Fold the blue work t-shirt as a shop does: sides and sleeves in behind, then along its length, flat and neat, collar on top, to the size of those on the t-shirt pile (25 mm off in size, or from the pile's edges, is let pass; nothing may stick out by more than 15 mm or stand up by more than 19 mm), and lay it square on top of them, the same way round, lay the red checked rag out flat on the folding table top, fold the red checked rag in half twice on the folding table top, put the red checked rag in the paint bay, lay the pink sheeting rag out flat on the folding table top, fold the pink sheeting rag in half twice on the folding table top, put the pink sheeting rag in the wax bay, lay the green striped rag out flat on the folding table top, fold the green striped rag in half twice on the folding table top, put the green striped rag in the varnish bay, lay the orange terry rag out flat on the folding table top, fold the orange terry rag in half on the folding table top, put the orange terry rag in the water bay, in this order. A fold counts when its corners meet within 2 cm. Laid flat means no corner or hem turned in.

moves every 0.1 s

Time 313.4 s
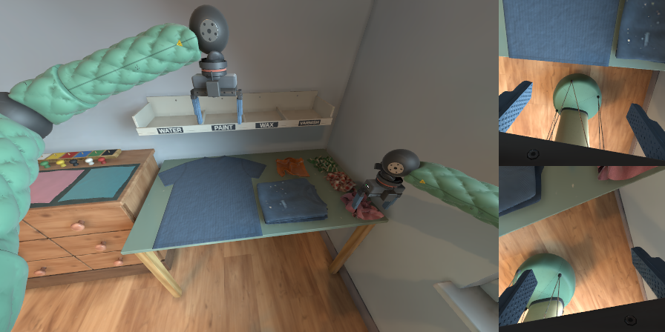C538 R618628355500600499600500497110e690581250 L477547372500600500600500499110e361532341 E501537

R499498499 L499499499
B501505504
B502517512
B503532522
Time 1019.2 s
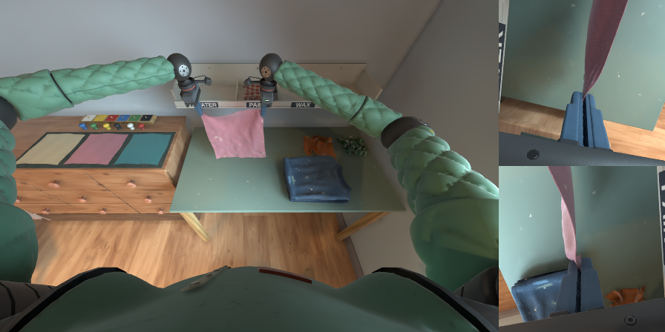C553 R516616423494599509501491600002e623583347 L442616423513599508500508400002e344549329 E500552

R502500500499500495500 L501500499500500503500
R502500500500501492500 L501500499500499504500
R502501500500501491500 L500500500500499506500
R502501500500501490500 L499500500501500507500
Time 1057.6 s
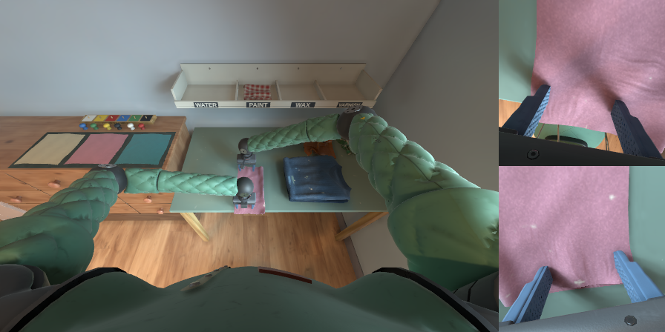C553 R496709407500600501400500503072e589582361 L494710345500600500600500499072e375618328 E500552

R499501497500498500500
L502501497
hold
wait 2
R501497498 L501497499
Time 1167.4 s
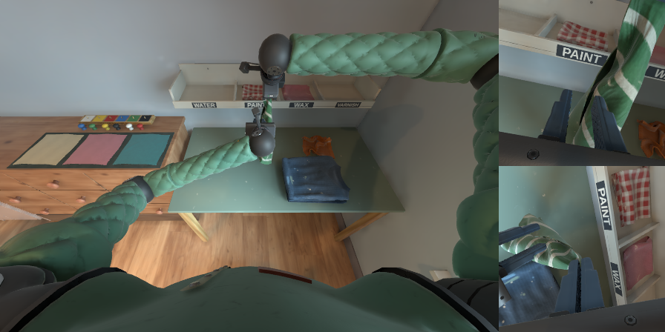C553 R516581403501582557502443582002e639530343 L510609402500531595600500500024e394634326 E500552

hold
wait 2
L499499500
L499499501
L499499503e500496503
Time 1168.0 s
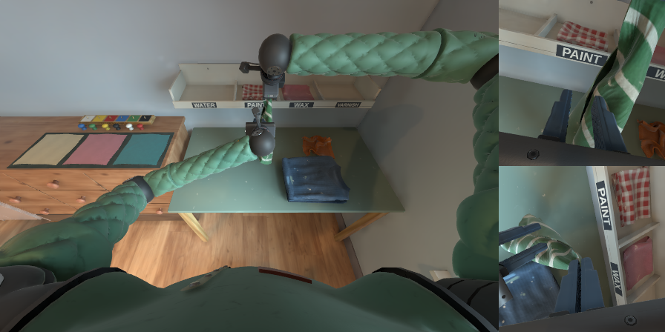C553 R516581403501582557502443582002e639530343 L511609403500531595600500500024e394634326 E500552

L500499505e501495504
L500499505
L500499505
L500499504
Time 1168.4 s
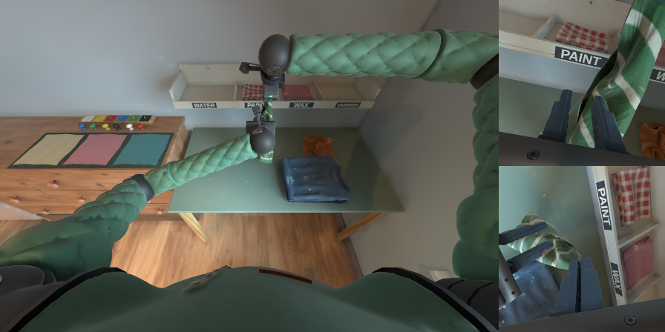C553 R516581403501582557502443582002e639530343 L511610405500531595600500500024e394633328 E500552

L500499504
L499500503
L499499502
L499499500
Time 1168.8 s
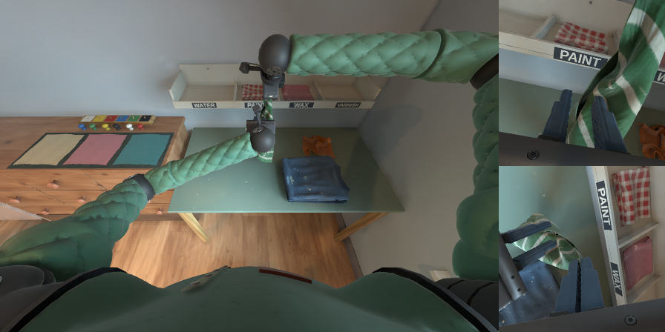C553 R516581403501582557502443582002e639530343 L511610407500531595600500500024e395632328 E500552

hold
L499499499
hold
hold
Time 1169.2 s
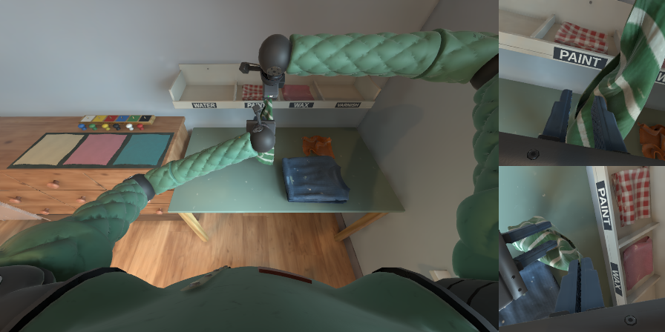C553 R516581403501582557502443582002e639530343 L511610407500531595600500500024e395632328 E500552

hold
hold
hold
hold
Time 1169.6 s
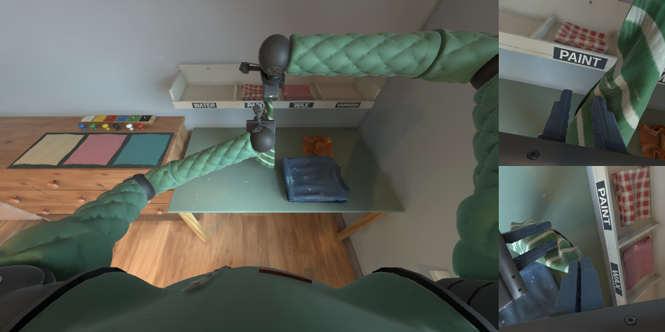C553 R516581403501582557502443582002e639530343 L511610407500531595600500500024e395632328 E500552

hold
hold
hold
hold
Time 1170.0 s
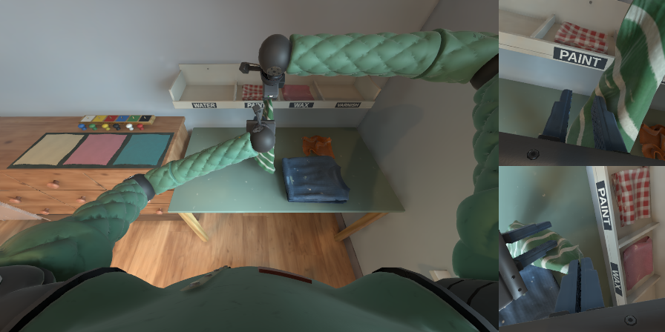C553 R516581403501582557502443582002e639530343 L511610407500531595600500500024e395632328 E500552

hold
hold
hold
hold
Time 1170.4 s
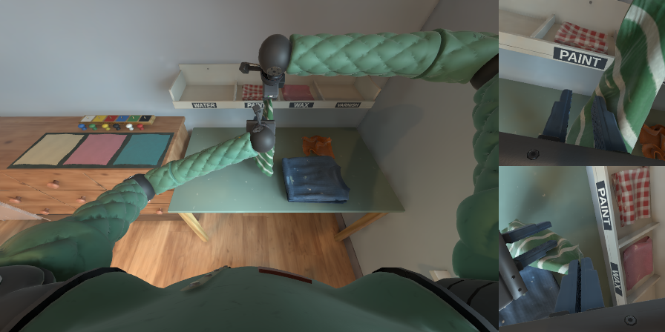C553 R516581403501582557502443582002e639530343 L511610407500531595600500500024e395632328 E500552

hold
hold
hold
hold
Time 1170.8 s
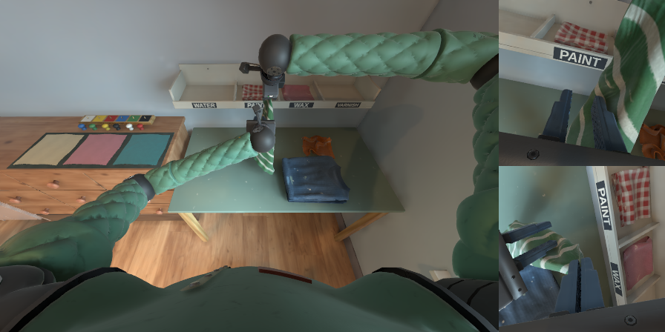C553 R516581403501582557502443582002e639530343 L511610407500531595600500500024e395632328 E500552

hold
hold
hold
hold
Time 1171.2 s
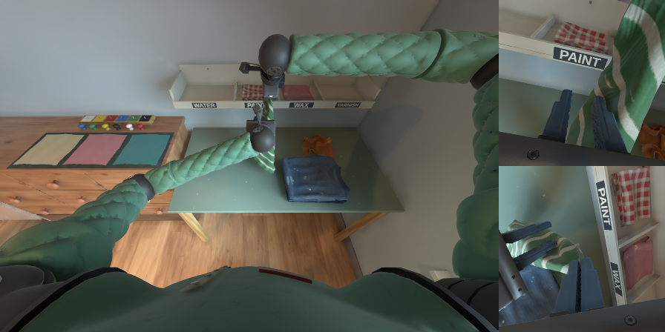C553 R516581403501582557502443582002e639530343 L511610407500531595600500500024e395632328 E500552

hold
hold
hold
hold
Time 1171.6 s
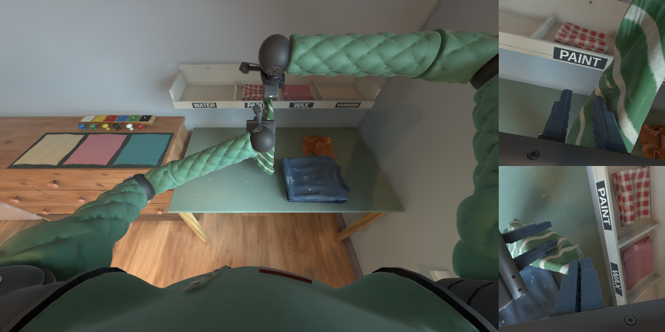C553 R516581403501582557502443582002e639530343 L511610407500531595600500500024e395632328 E500552

hold
hold
hold
hold
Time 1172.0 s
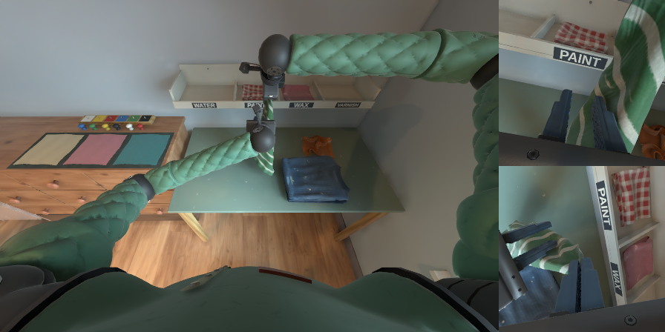C553 R516581403501582557502443582002e639530343 L511610407500531595600500500024e395632328 E500552

hold
hold
hold
hold
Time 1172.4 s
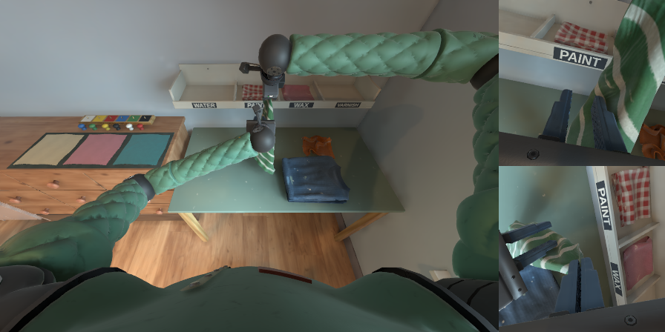C553 R516581403501582557502443582002e639530343 L511610407500531595600500500024e395632328 E500552

hold
hold
hold
hold
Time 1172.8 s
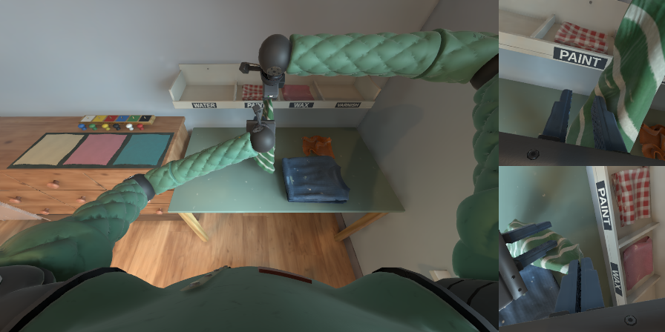C553 R516581403501582557502443582002e639530343 L511610407500531595600500500024e395632328 E500552

hold
L499498496
L498498492
L496499488
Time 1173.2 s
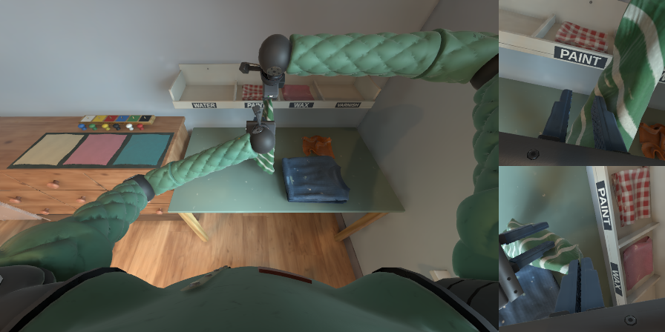C553 R516581403501582557502443582002e639530343 L511610405500531595600500500024e394633327 E500552

L495499486e496501497
L494499484e495500498
L494499484500500500500e494501496
L494500484
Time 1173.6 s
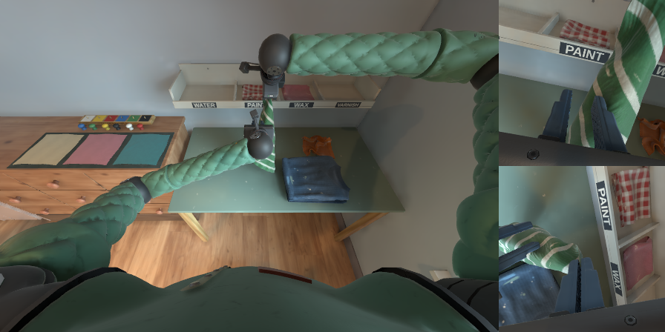C553 R516581403501582557502443582002e639530343 L509610399500531595600500500024e392634325 E500552

L493501484499501500500
L490505482498504500500
L487510481498506500504
L485516480498507500500e470498483
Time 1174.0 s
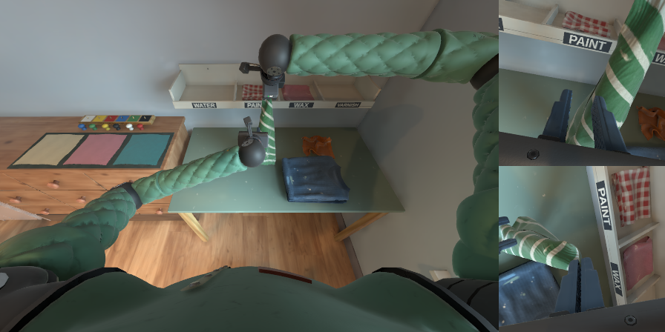C553 R516581403501582557502443582002e639530343 L504614391506533594600500493026e385635320 E500552

L484521480498507500500e467497481
L484525481498508500500e467497478
L486525483498508500500e469497477
L489525486497507501500e475496481
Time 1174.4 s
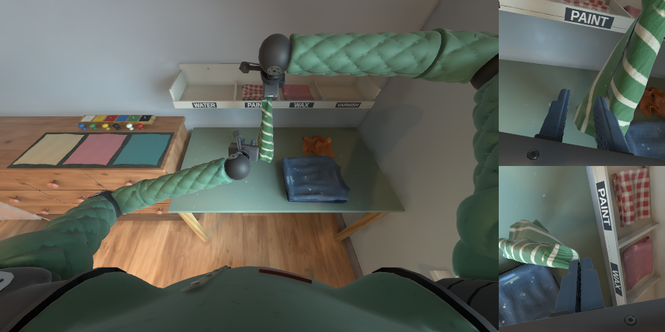C553 R516581403501582557502443582002e639530343 L498625384517537591598500482028e371634311 E500552

L492526488497506501500e479496485
L495526490497505501503e483497487
L495526491497505501500e486497488
L495526492497505501497e487497489
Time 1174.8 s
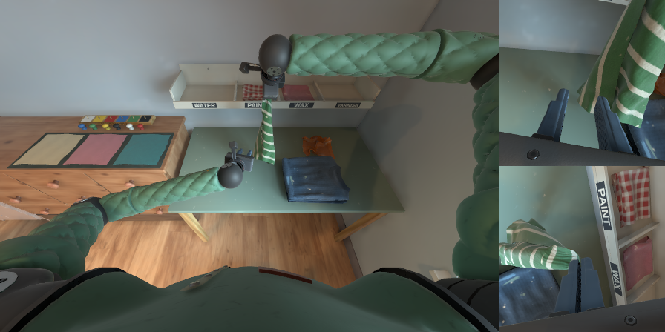C553 R516581403501582557502443582002e639530343 L496637380523541588597501474031e363633304 E500552

L496528493496505501500e489498490
L497530494496505501500e491499491
L498530495497504500500e493499493
L499525496497503500500
